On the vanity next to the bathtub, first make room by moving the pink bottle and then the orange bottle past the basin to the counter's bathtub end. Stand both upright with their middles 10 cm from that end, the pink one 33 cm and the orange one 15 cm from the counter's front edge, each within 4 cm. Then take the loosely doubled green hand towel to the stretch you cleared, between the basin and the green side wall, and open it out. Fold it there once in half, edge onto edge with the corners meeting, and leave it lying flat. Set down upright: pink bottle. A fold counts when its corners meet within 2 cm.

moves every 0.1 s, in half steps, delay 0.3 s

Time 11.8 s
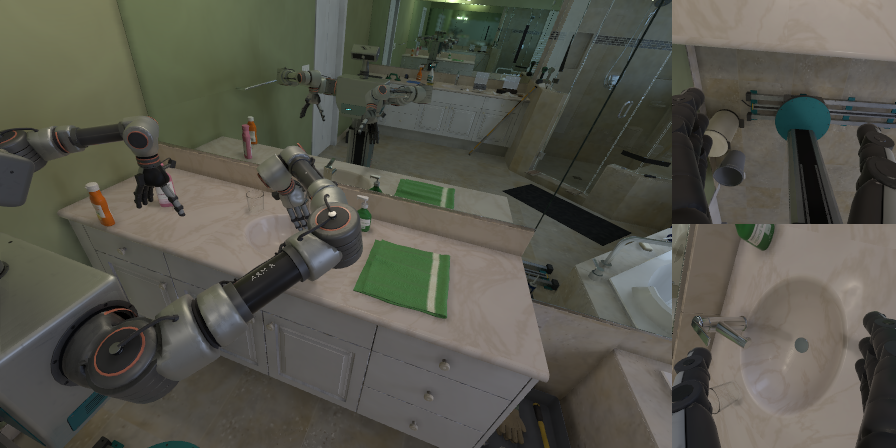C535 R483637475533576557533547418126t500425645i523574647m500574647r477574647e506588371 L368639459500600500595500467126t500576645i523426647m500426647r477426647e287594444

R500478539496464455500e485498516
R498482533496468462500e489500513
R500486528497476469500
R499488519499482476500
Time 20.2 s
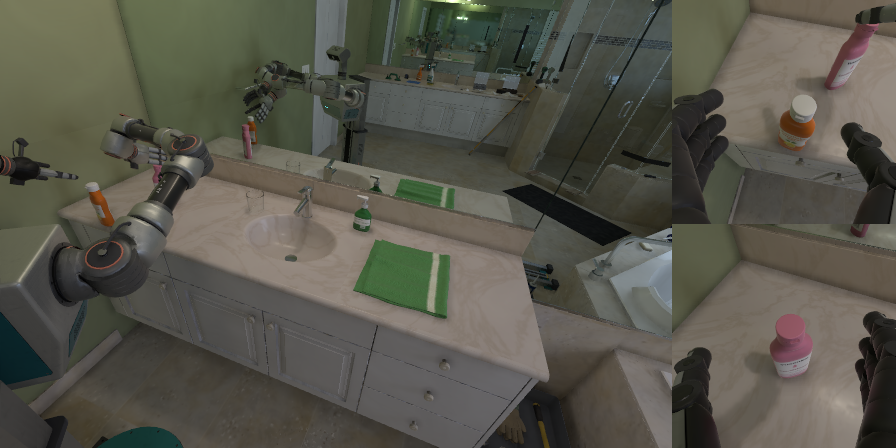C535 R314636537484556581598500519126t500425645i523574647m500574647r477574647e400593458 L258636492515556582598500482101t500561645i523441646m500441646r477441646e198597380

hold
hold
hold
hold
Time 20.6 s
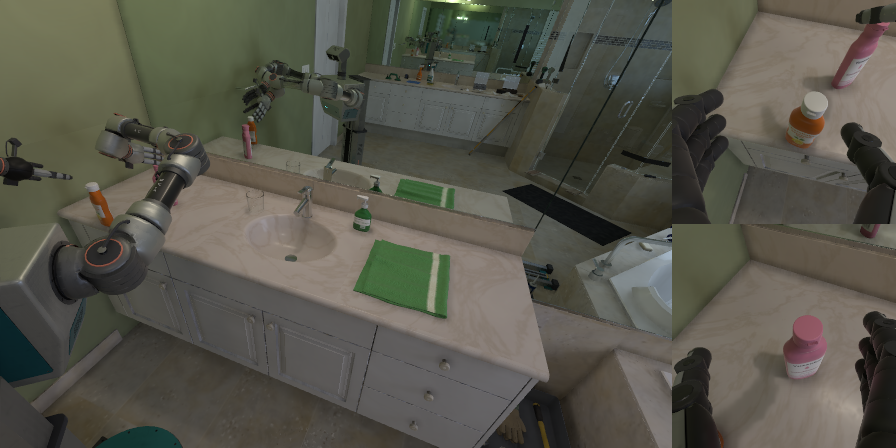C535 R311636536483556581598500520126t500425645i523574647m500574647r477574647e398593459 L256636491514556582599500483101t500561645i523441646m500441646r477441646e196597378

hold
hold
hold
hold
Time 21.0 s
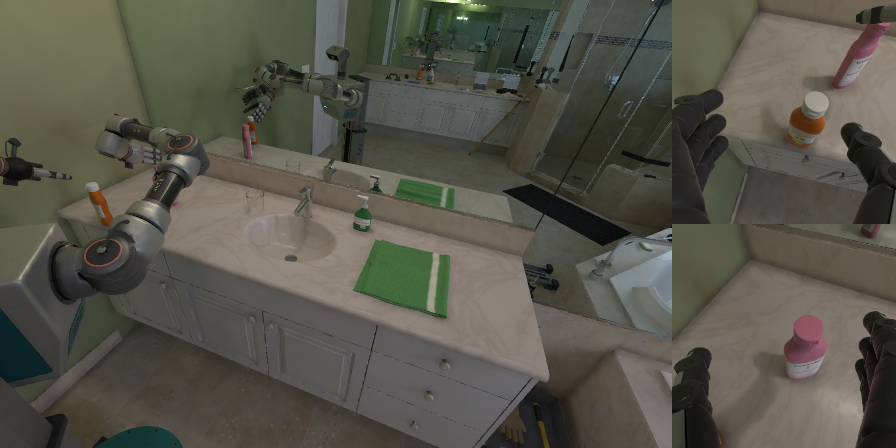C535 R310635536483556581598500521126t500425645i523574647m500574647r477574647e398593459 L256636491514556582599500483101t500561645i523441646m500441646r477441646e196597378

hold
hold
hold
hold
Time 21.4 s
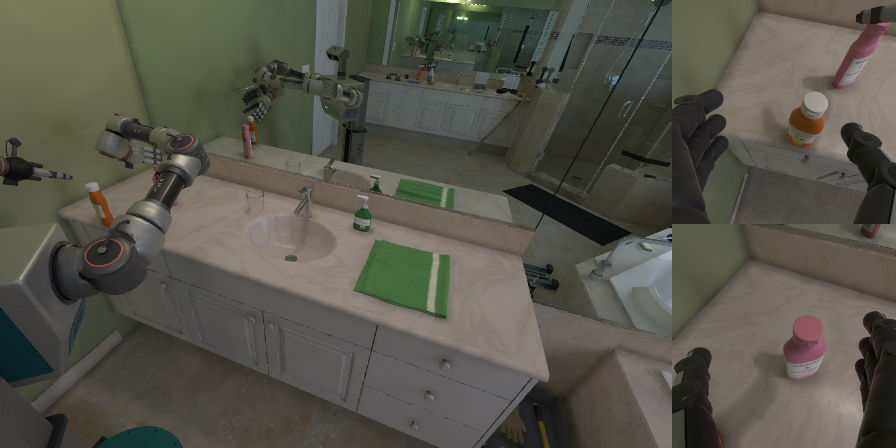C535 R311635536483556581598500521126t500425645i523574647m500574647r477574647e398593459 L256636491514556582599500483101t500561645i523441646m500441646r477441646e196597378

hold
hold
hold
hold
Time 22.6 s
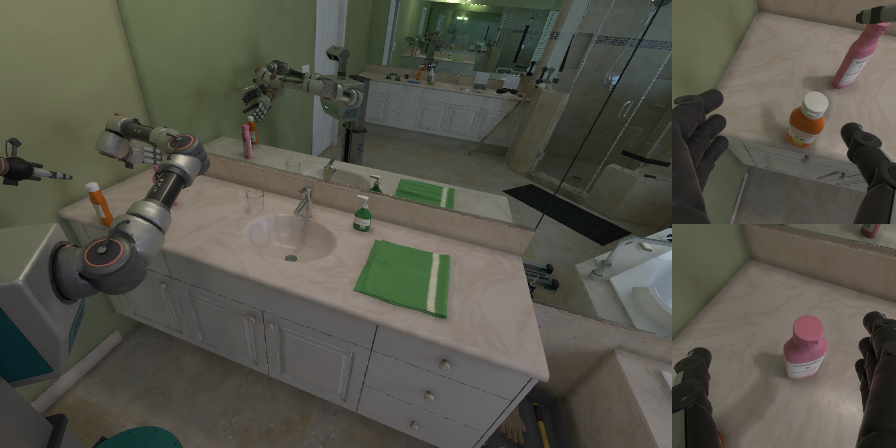C535 R311635536483556581598500521126t500425645i523574647m500574647r477574647e398593459 L256636491514556582599500483101t500561645i523441646m500441646r477441646e196597378

hold
hold
hold
hold
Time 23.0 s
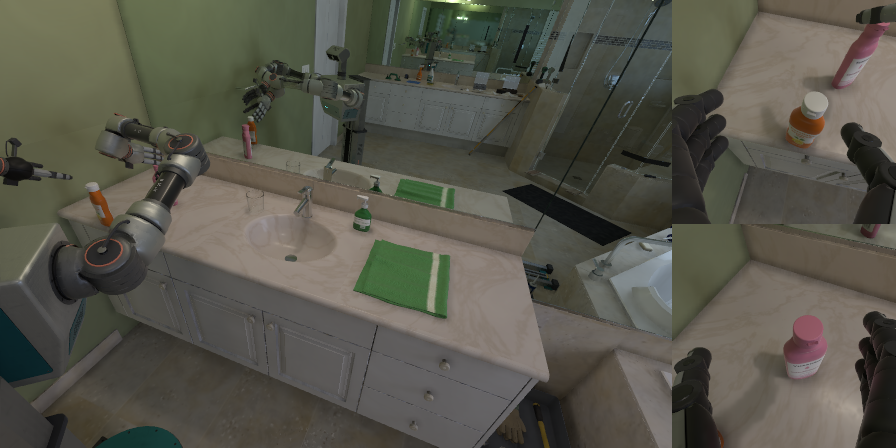C535 R311635536483556581598500521126t500425645i523574647m500574647r477574647e398593459 L256636491514556582599500483101t500561645i523441646m500441646r477441646e196597378

hold
hold
hold
hold
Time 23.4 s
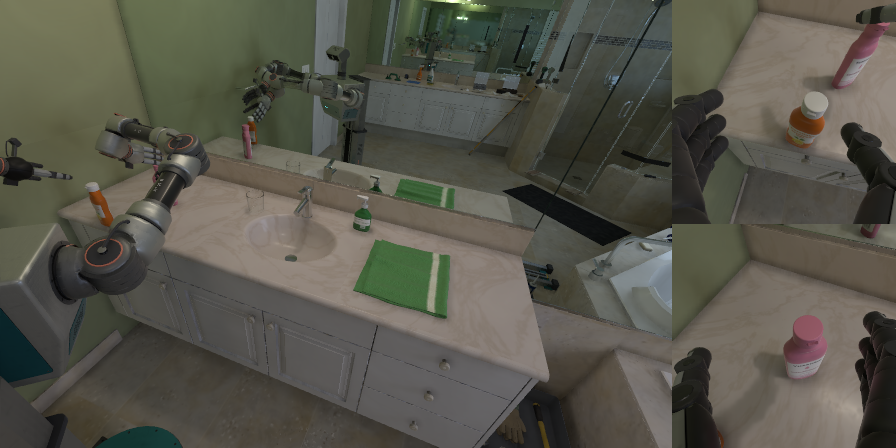C535 R311635536483556581598500521126t500425645i523574647m500574647r477574647e398593459 L256636491514556582599500483101t500561645i523441646m500441646r477441646e196597378

hold
hold
hold
hold
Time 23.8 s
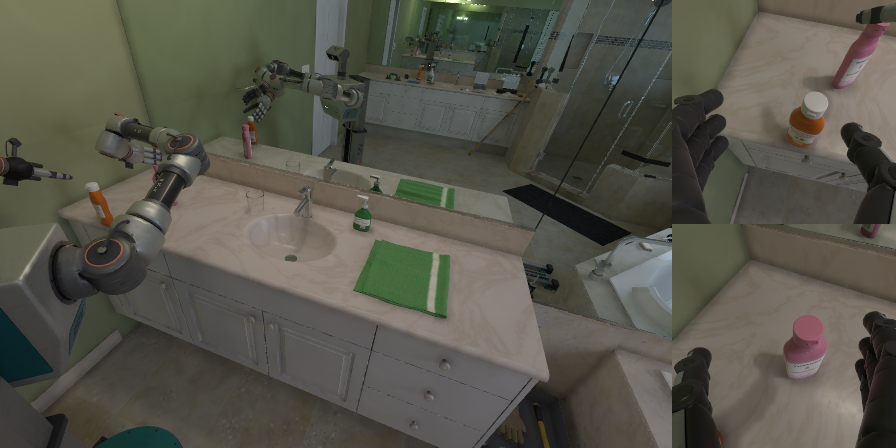C535 R311635536483556581598500521126t500425645i523574647m500574647r477574647e398593459 L256636491514556582599500483101t500561645i523441646m500441646r477441646e196597378

hold
hold
hold
hold
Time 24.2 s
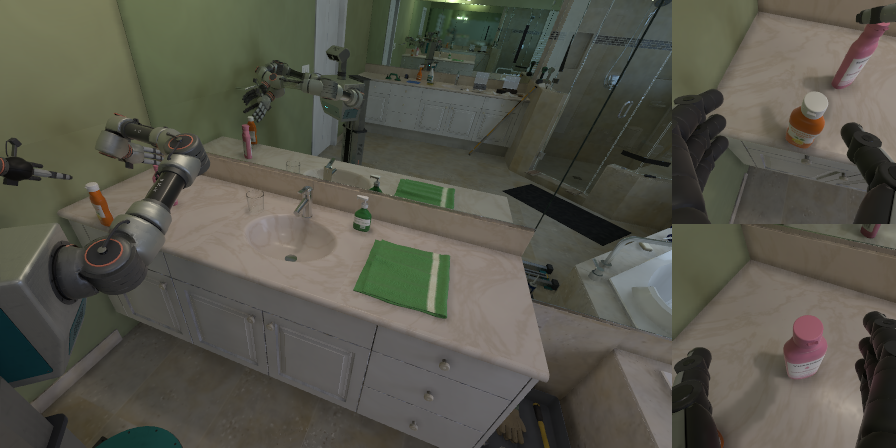C535 R311635536483556581598500521126t500425645i523574647m500574647r477574647e398593459 L256636491514556582599500483101t500561645i523441646m500441646r477441646e196597378

hold
hold
hold
hold
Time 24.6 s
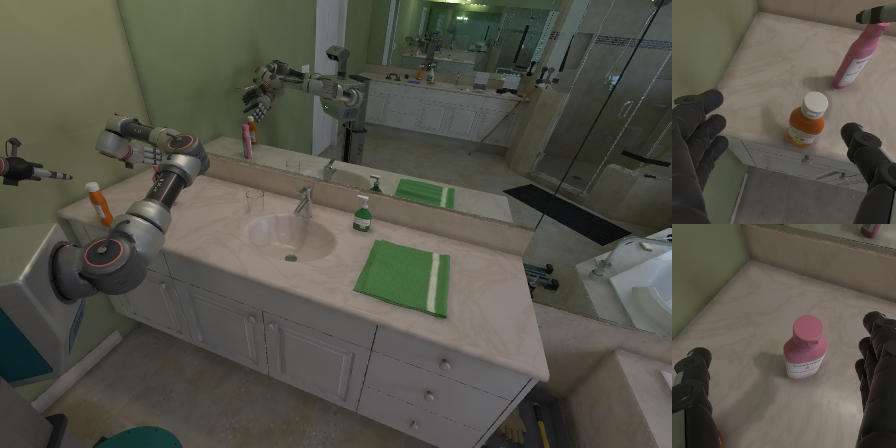C535 R311635536483556581598500521126t500425645i523574647m500574647r477574647e398593459 L256636491514556582599500483101t500561645i523441646m500441646r477441646e196597378

hold
hold
hold
hold
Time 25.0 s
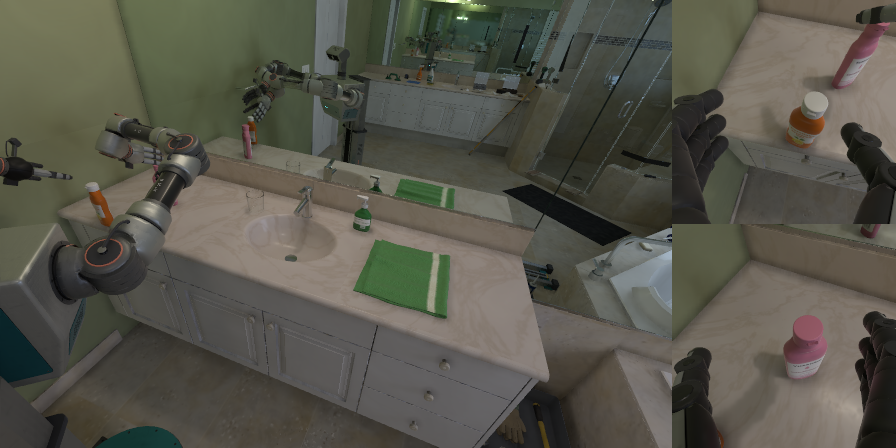C535 R311635536483556581598500521126t500425645i523574647m500574647r477574647e398593459 L256636491514556582599500483101t500561645i523441646m500441646r477441646e196597378

hold
hold
hold
hold
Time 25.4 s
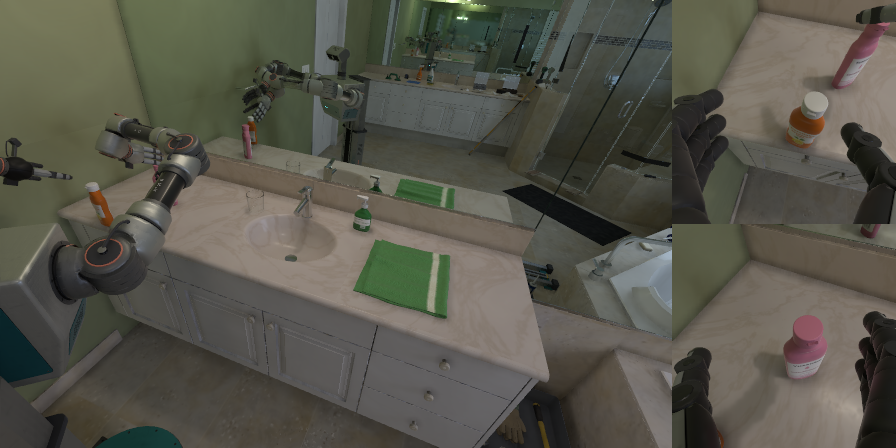C535 R311635536483556581598500521126t500425645i523574647m500574647r477574647e398593459 L256636491514556582599500483101t500561645i523441646m500441646r477441646e196597378

hold
hold
hold
hold
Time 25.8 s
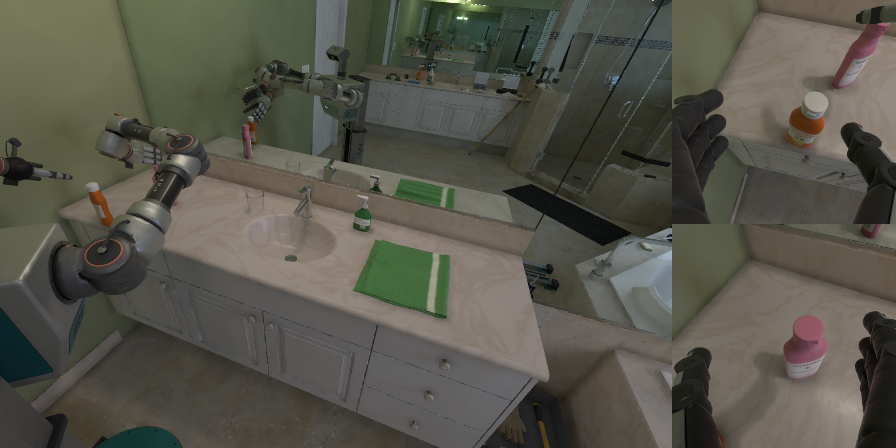C535 R311635536483556581598500521126t500425645i523574647m500574647r477574647e398593459 L256636491514556582599500483101t500561645i523441646m500441646r477441646e196597378

hold
hold
hold
hold
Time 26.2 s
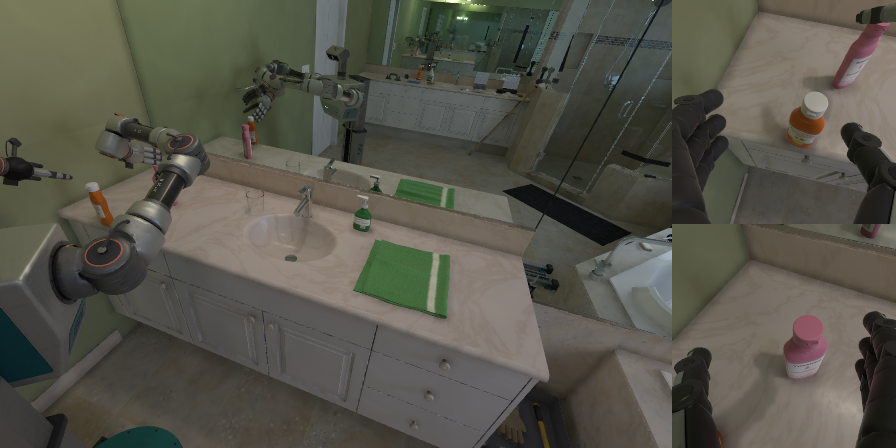C535 R311635536483556581598500521126t500425645i523574647m500574647r477574647e398593459 L256636491514556582599500483101t500561645i523441646m500441646r477441646e196597378

hold
hold
hold
hold
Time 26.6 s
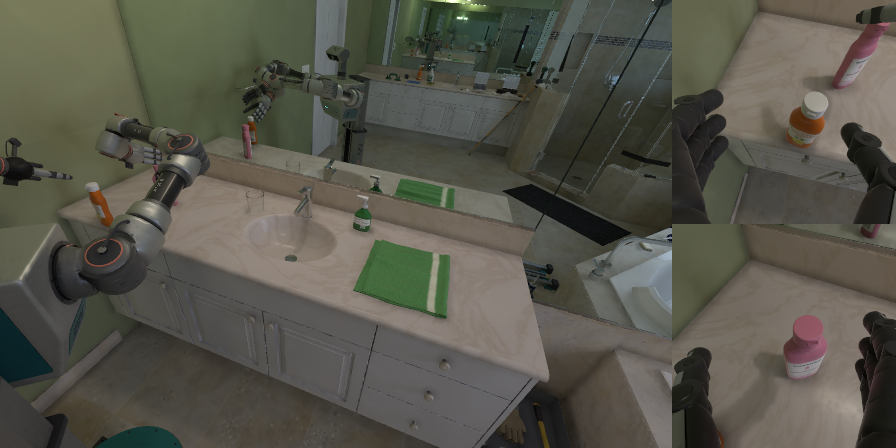C535 R311635536483556581598500521126t500425645i523574647m500574647r477574647e398593459 L256636491514556582599500483101t500561645i523441646m500441646r477441646e196597378

hold
hold
hold
hold
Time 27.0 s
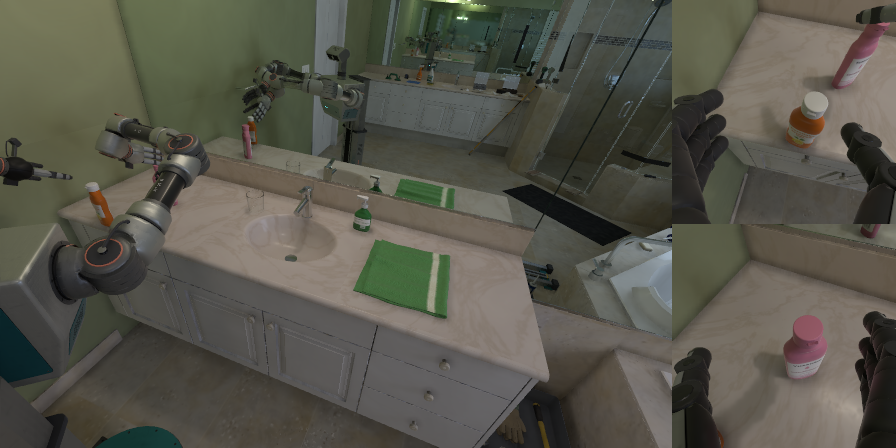C535 R311635536483556581598500521126t500425645i523574647m500574647r477574647e398593459 L256636491514556582599500483101t500561645i523441646m500441646r477441646e196597378

hold
hold
hold
hold
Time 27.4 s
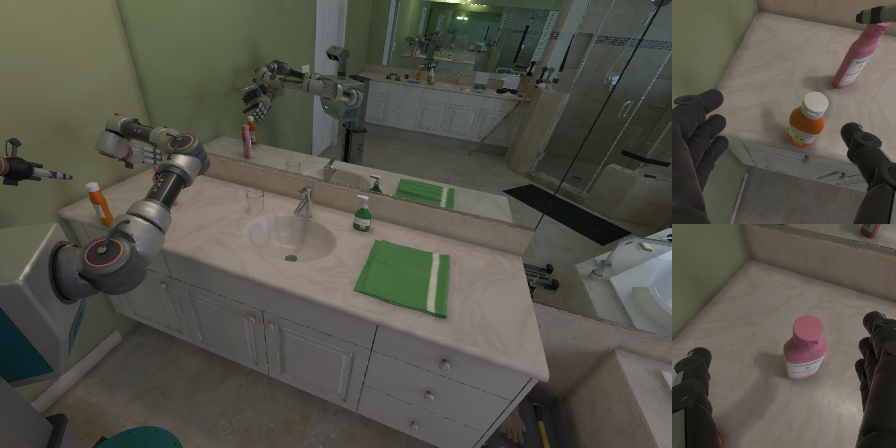C535 R311635536483556581598500521126t500425645i523574647m500574647r477574647e398593459 L256636491514556582599500483101t500561645i523441646m500441646r477441646e196597378

hold
hold
hold
hold
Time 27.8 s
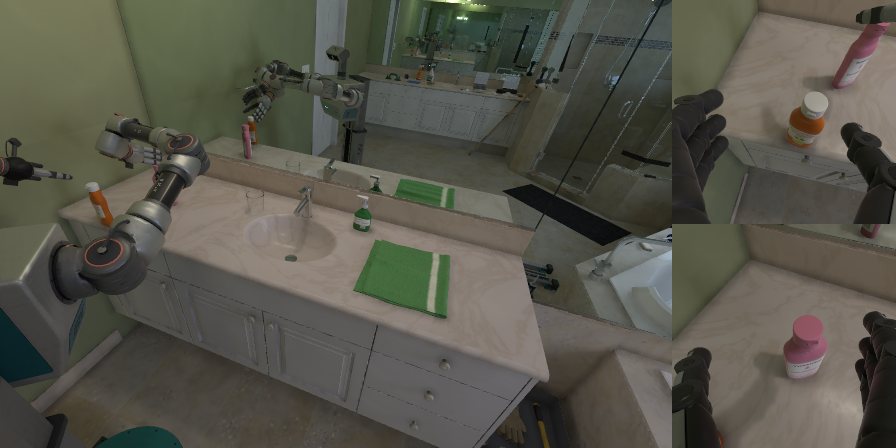C535 R311635536483556581598500521126t500425645i523574647m500574647r477574647e398593459 L256636491514556582599500483101t500561645i523441646m500441646r477441646e196597378

hold
hold
hold
hold
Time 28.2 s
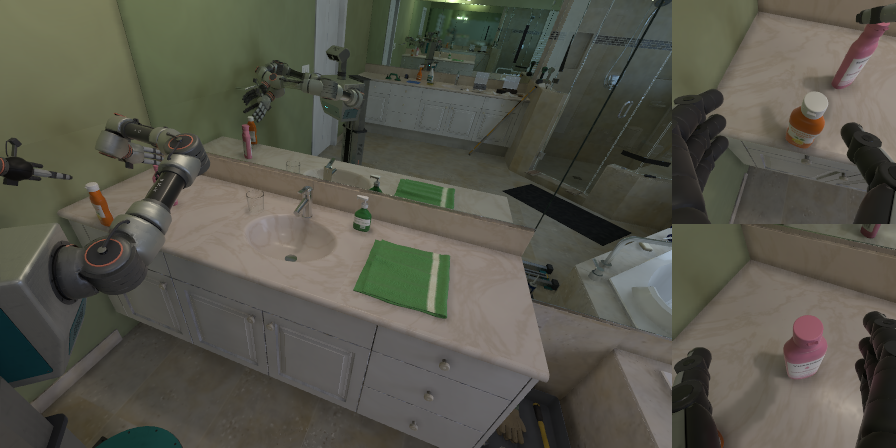C535 R311635536483556581598500521126t500425645i523574647m500574647r477574647e398593459 L256636491514556582599500483101t500561645i523441646m500441646r477441646e196597378

hold
hold
hold
hold
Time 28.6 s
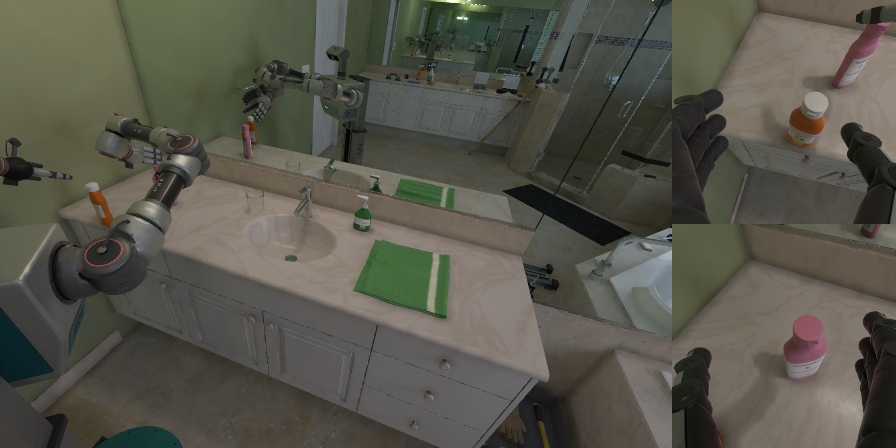C535 R311635536483556581598500521126t500425645i523574647m500574647r477574647e398593459 L256636491514556582599500483101t500561645i523441646m500441646r477441646e196597378

hold
hold
hold
hold
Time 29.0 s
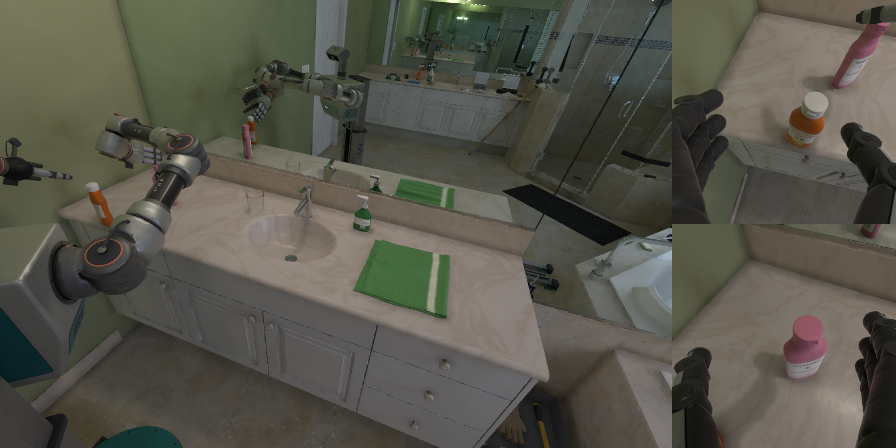C535 R311635536483556581598500521126t500425645i523574647m500574647r477574647e398593459 L256636491514556582599500483101t500561645i523441646m500441646r477441646e196597378

hold
hold
hold
hold
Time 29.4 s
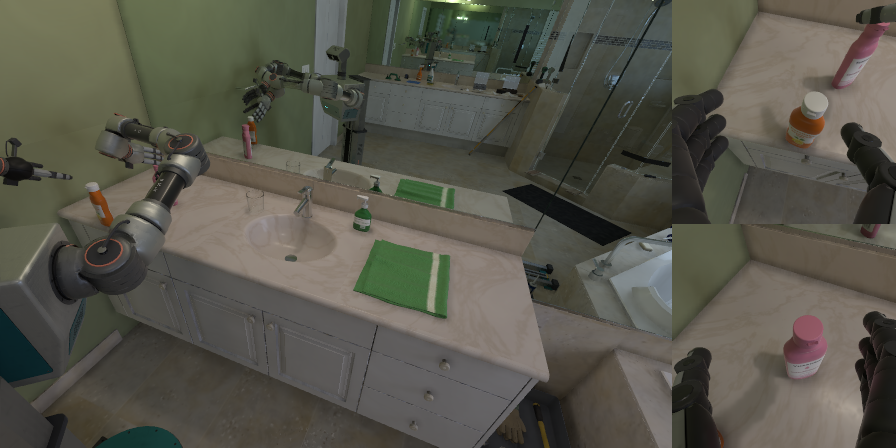C535 R311635536483556581598500521126t500425645i523574647m500574647r477574647e398593459 L256636491514556582599500483101t500561645i523441646m500441646r477441646e196597378

hold
hold
hold
hold
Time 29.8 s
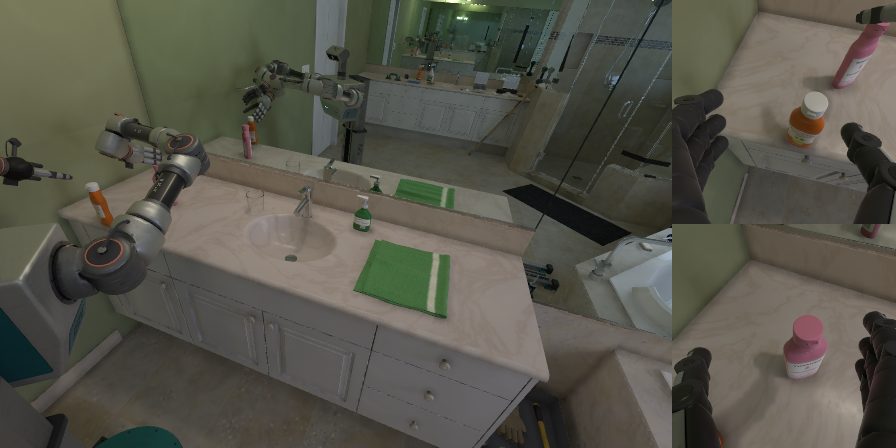C535 R311635536483556581598500521126t500425645i523574647m500574647r477574647e398593459 L256636491514556582599500483101t500561645i523441646m500441646r477441646e196597378

hold
hold
hold
hold
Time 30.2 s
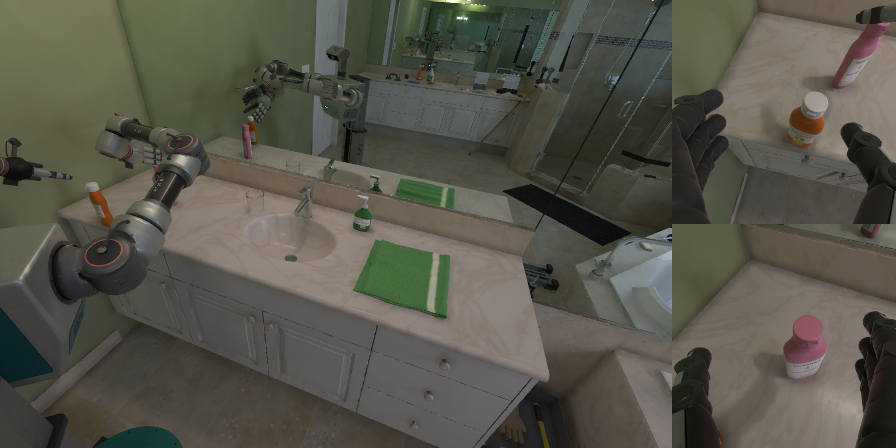C535 R311635536483556581598500521126t500425645i523574647m500574647r477574647e398593459 L256636491514556582599500483101t500561645i523441646m500441646r477441646e196597378

hold
hold
hold
hold
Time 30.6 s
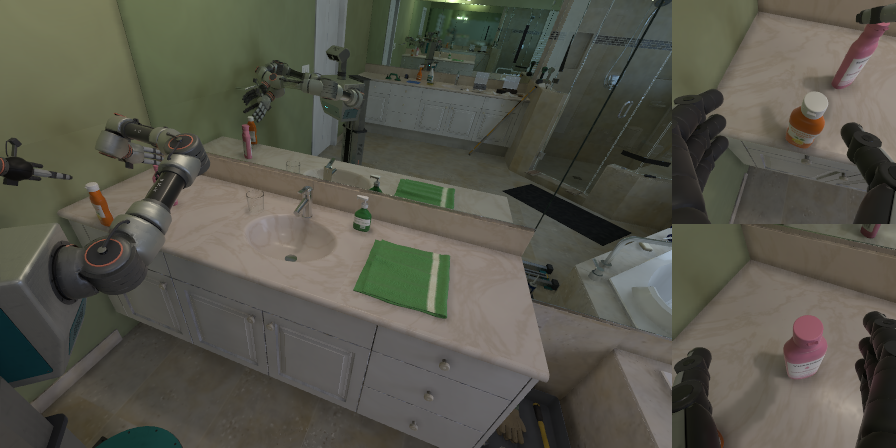C535 R311635536483556581598500521126t500425645i523574647m500574647r477574647e398593459 L256636491514556582599500483101t500561645i523441646m500441646r477441646e196597378

hold
hold
hold
hold
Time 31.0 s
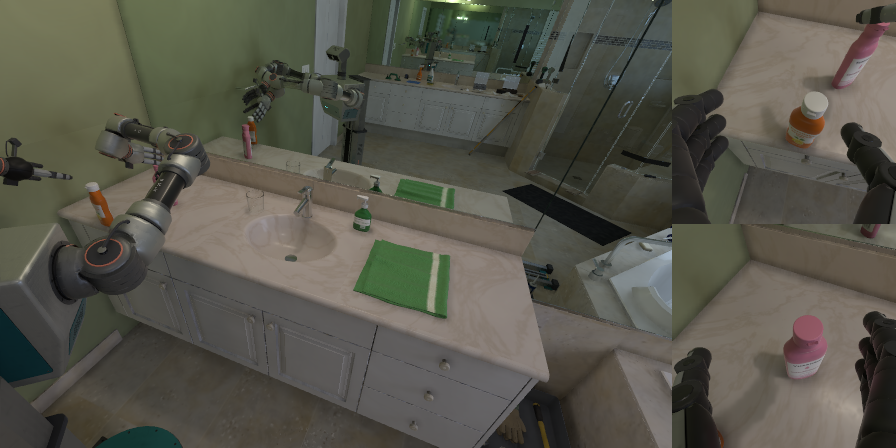C535 R311635536483556581598500521126t500425645i523574647m500574647r477574647e398593459 L256636491514556582599500483101t500561645i523441646m500441646r477441646e196597378

hold
hold
hold
hold
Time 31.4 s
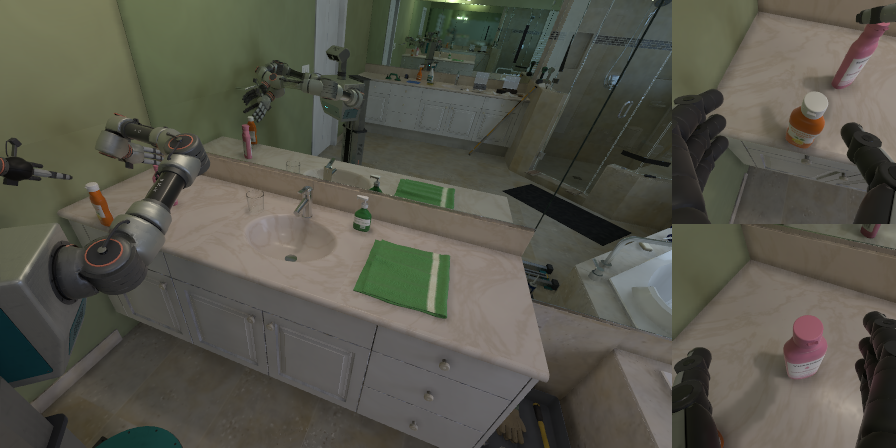C535 R311635536483556581598500521126t500425645i523574647m500574647r477574647e398593459 L256636491514556582599500483101t500561645i523441646m500441646r477441646e196597378

hold
hold
hold
hold
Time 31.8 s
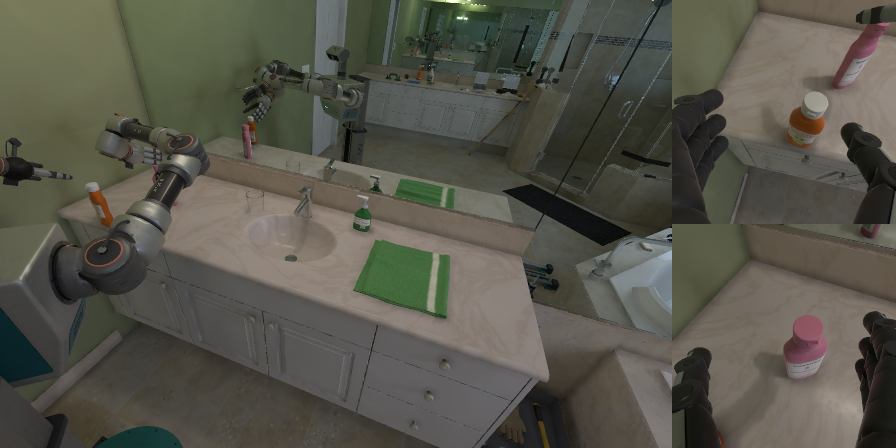C535 R311635536483556581598500521126t500425645i523574647m500574647r477574647e398593459 L256636491514556582599500483101t500561645i523441646m500441646r477441646e196597378

hold
hold
hold
hold
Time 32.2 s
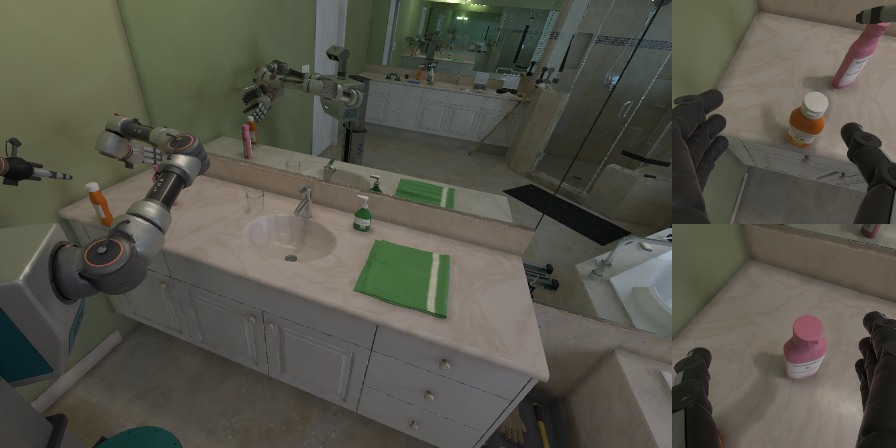C535 R311635536483556581598500521126t500425645i523574647m500574647r477574647e398593459 L256636491514556582599500483101t500561645i523441646m500441646r477441646e196597378

hold
hold
hold
hold
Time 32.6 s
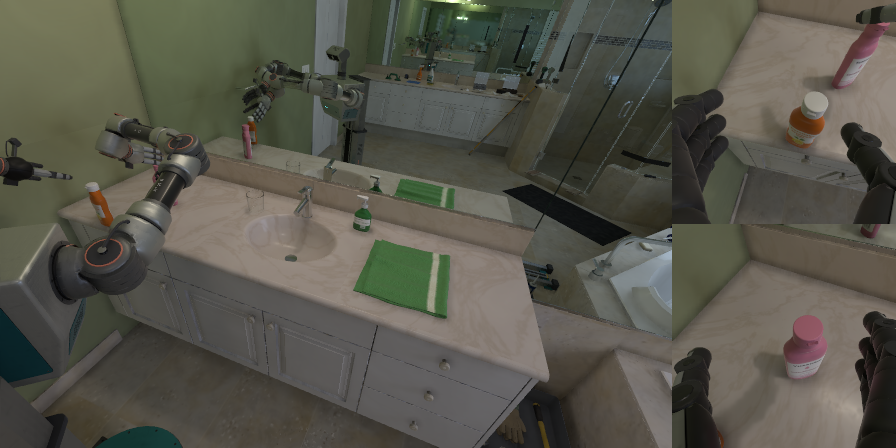C535 R311635536483556581598500521126t500425645i523574647m500574647r477574647e398593459 L256636491514556582599500483101t500561645i523441646m500441646r477441646e196597378

hold
hold
hold
hold
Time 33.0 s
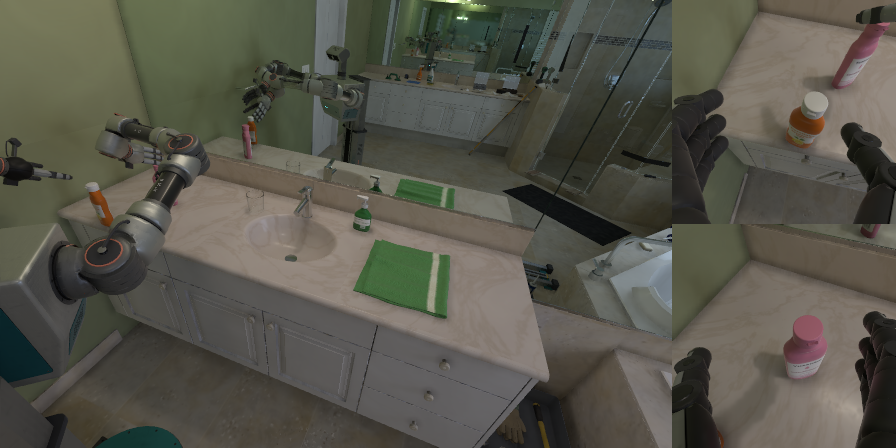C535 R311635536483556581598500521126t500425645i523574647m500574647r477574647e398593459 L256636491514556582599500483101t500561645i523441646m500441646r477441646e196597378

hold
hold
hold
hold
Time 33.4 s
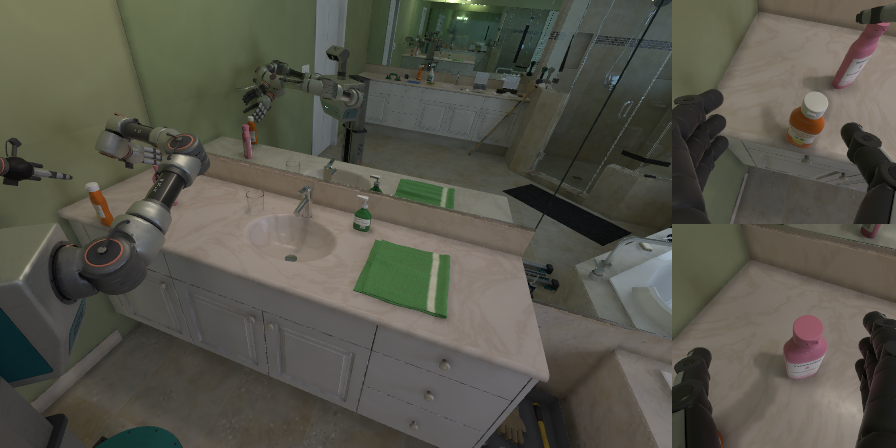C535 R311635536483556581598500521126t500425645i523574647m500574647r477574647e398593459 L256636491514556582599500483101t500561645i523441646m500441646r477441646e196597378

hold
hold
hold
hold
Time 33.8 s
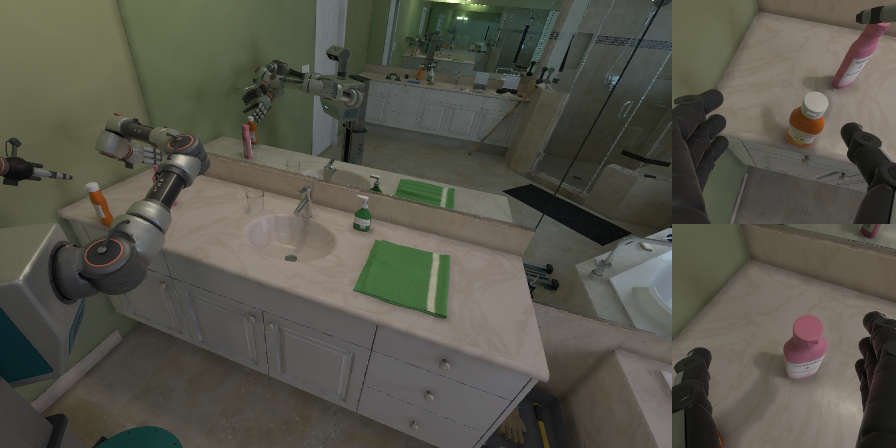C535 R311635536483556581598500521126t500425645i523574647m500574647r477574647e398593459 L256636491514556582599500483101t500561645i523441646m500441646r477441646e196597378

hold
hold
hold
hold
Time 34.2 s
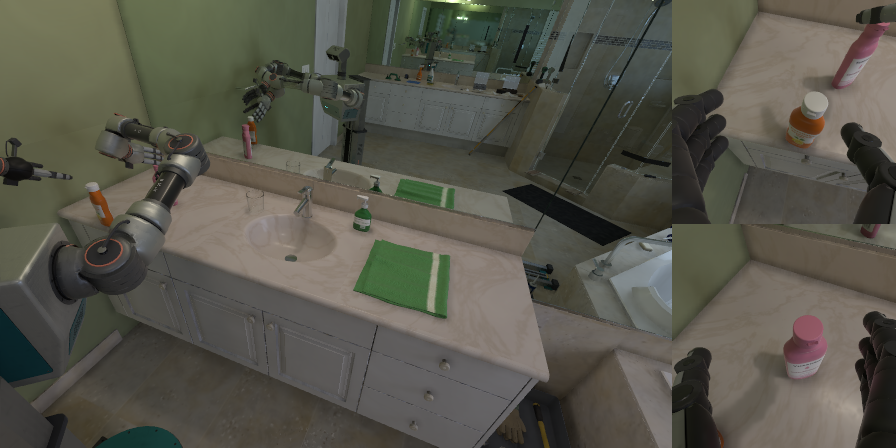C535 R311635536483556581598500521126t500425645i523574647m500574647r477574647e398593459 L256636491514556582599500483101t500561645i523441646m500441646r477441646e196597378

hold
hold
hold
hold
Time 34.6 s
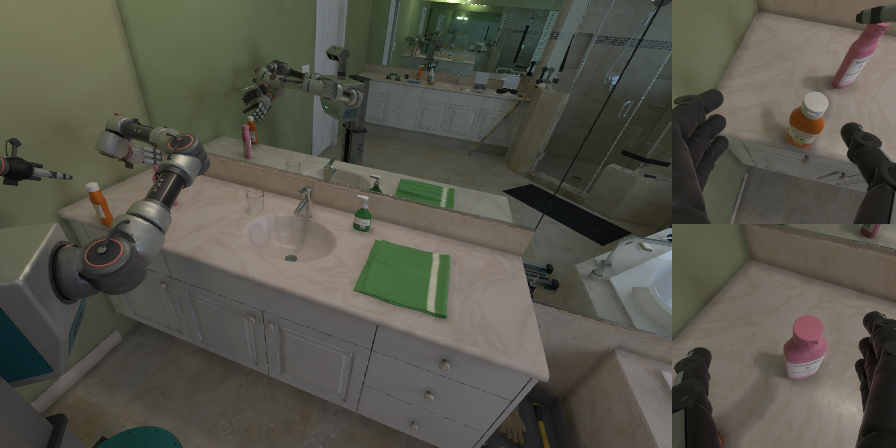C535 R311635536483556581598500521126t500425645i523574647m500574647r477574647e398593459 L256636491514556582599500483101t500561645i523441646m500441646r477441646e196597378

hold
hold
hold
hold
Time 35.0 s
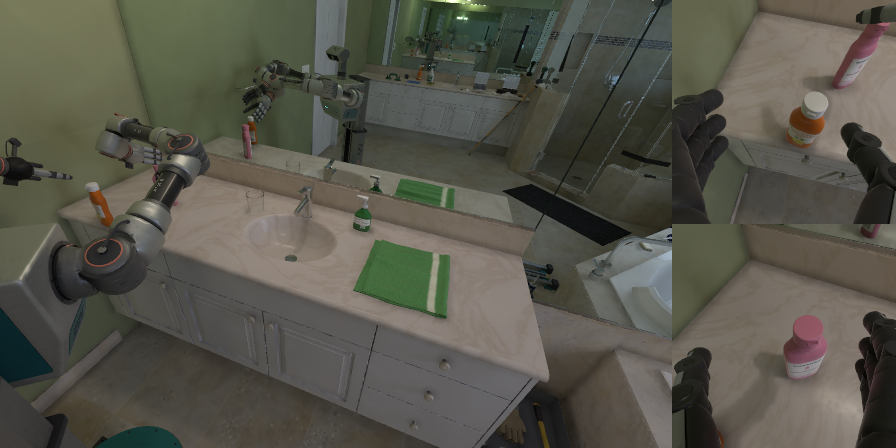C535 R311635536483556581598500521126t500425645i523574647m500574647r477574647e398593459 L256636491514556582599500483101t500561645i523441646m500441646r477441646e196597378

hold
hold
hold
hold
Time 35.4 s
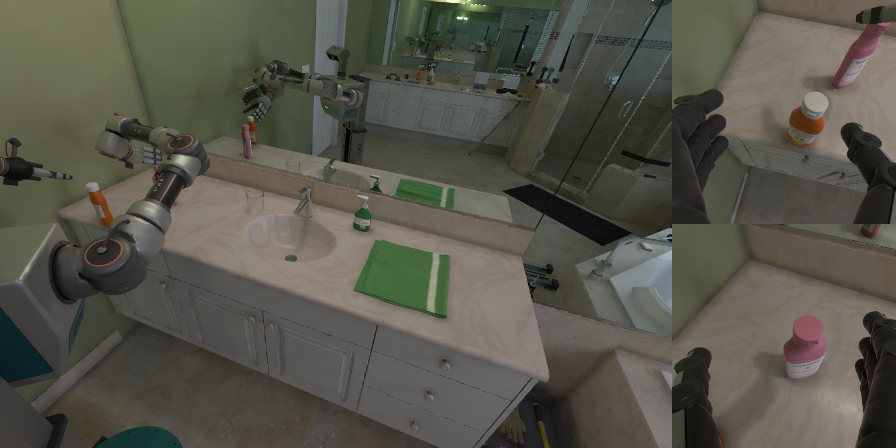C535 R311635536483556581598500521126t500425645i523574647m500574647r477574647e398593459 L256636491514556582599500483101t500561645i523441646m500441646r477441646e196597378

hold
hold
hold
hold
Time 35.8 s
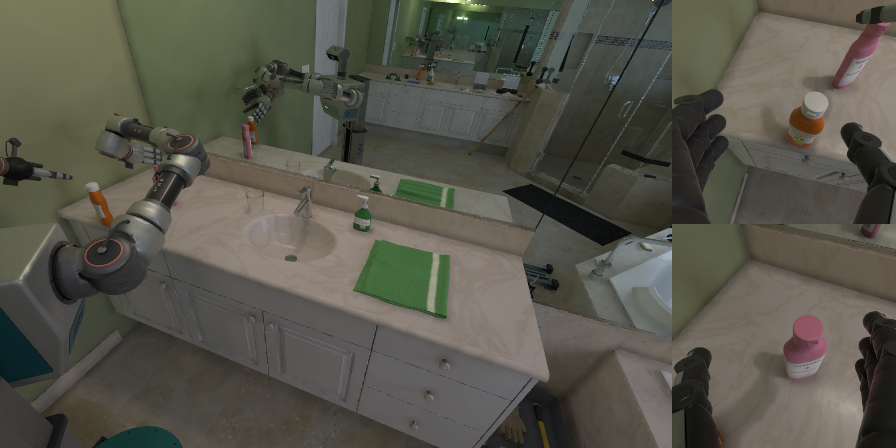C535 R311635536483556581598500521126t500425645i523574647m500574647r477574647e398593459 L256636491514556582599500483101t500561645i523441646m500441646r477441646e196597378

hold
hold
hold
hold
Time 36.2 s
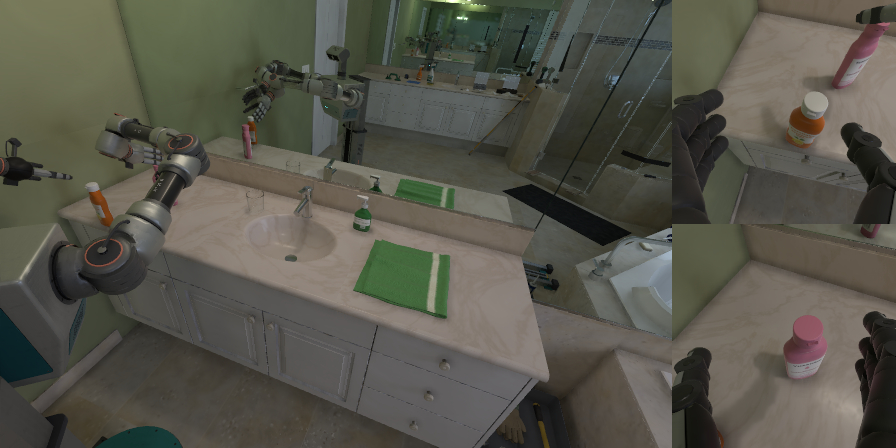C535 R311635536483556581598500521126t500425645i523574647m500574647r477574647e398593459 L256636491514556582599500483101t500561645i523441646m500441646r477441646e196597378

hold
hold
hold
hold
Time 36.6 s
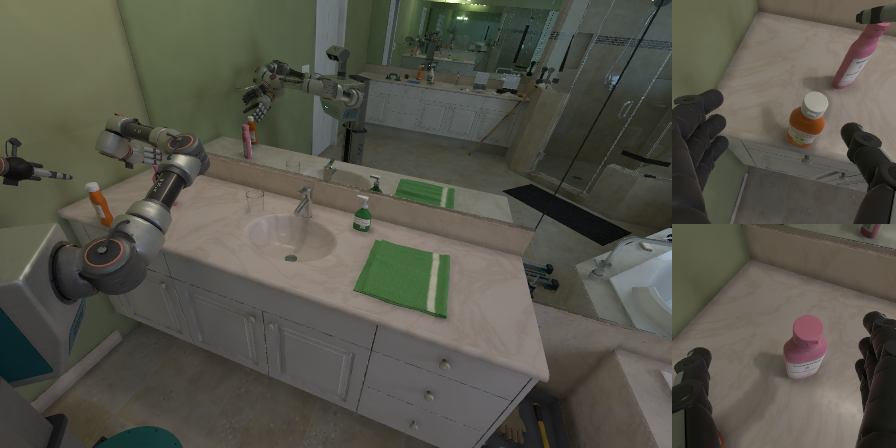C535 R311635536483556581598500521126t500425645i523574647m500574647r477574647e398593459 L256636491514556582599500483101t500561645i523441646m500441646r477441646e196597378

hold
hold
hold
hold
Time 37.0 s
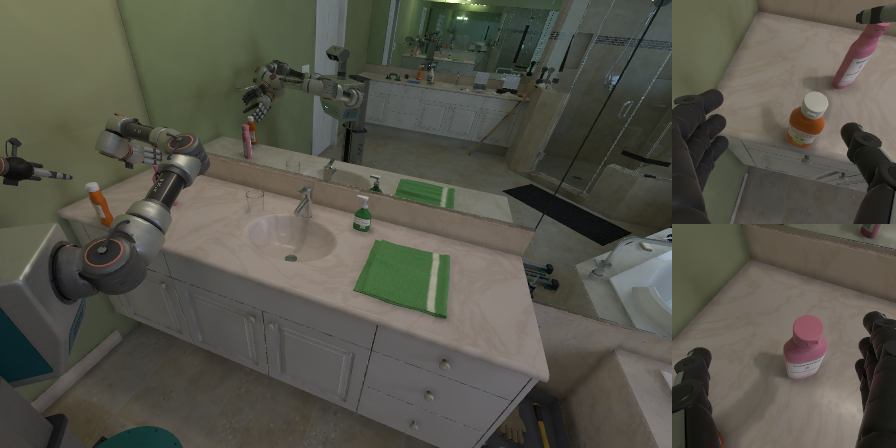C535 R311635536483556581598500521126t500425645i523574647m500574647r477574647e398593459 L256636491514556582599500483101t500561645i523441646m500441646r477441646e196597378

hold
hold
hold
hold
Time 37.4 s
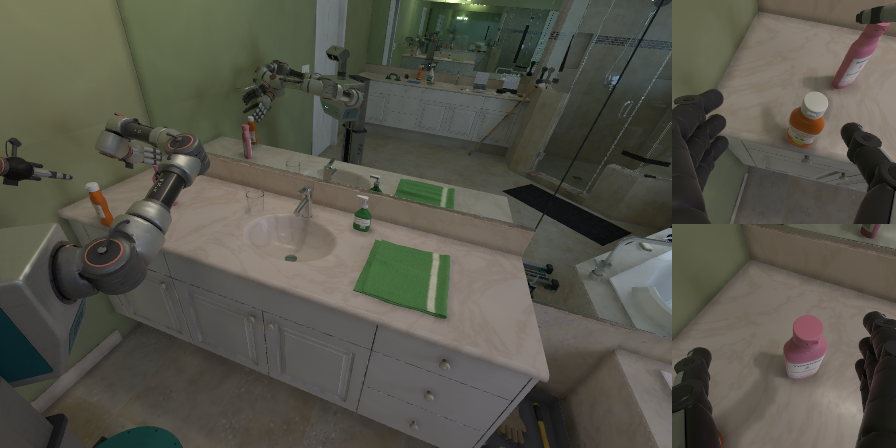C535 R311635536483556581598500521126t500425645i523574647m500574647r477574647e398593459 L256636491514556582599500483101t500561645i523441646m500441646r477441646e196597378

hold
hold
hold
hold
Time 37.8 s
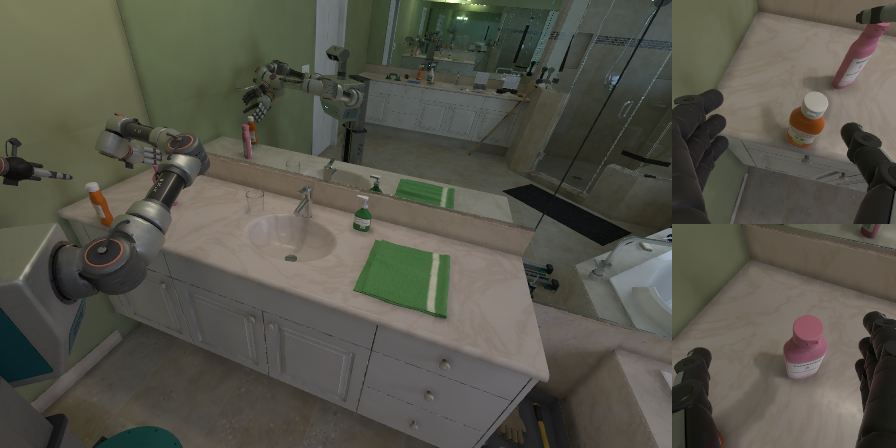C535 R311635536483556581598500521126t500425645i523574647m500574647r477574647e398593459 L256636491514556582599500483101t500561645i523441646m500441646r477441646e196597378

hold
hold
hold
hold
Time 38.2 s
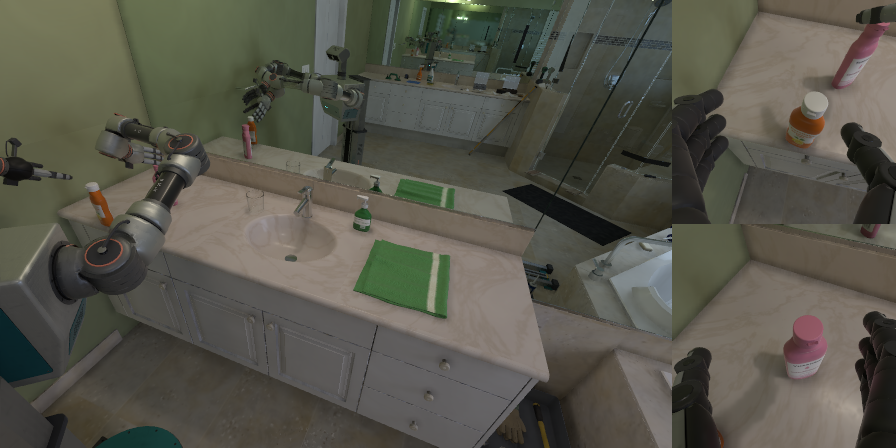C535 R311635536483556581598500521126t500425645i523574647m500574647r477574647e398593459 L256636491514556582599500483101t500561645i523441646m500441646r477441646e196597378

hold
hold
hold
hold
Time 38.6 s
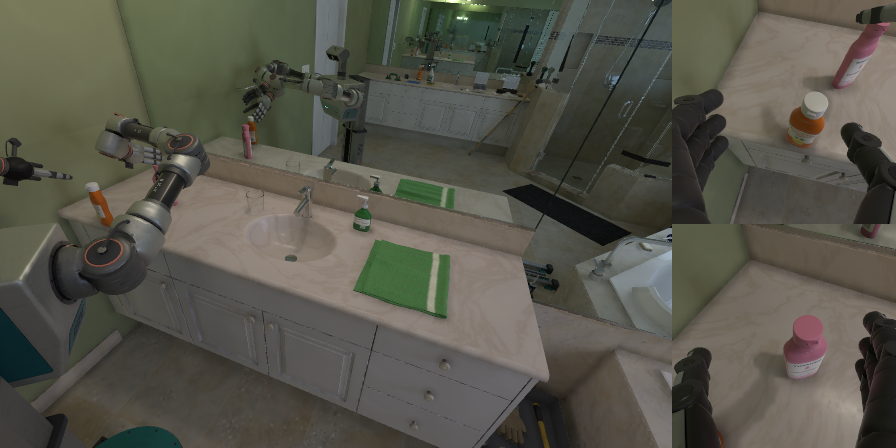C535 R311635536483556581598500521126t500425645i523574647m500574647r477574647e398593459 L256636491514556582599500483101t500561645i523441646m500441646r477441646e196597378

hold
hold
hold
hold
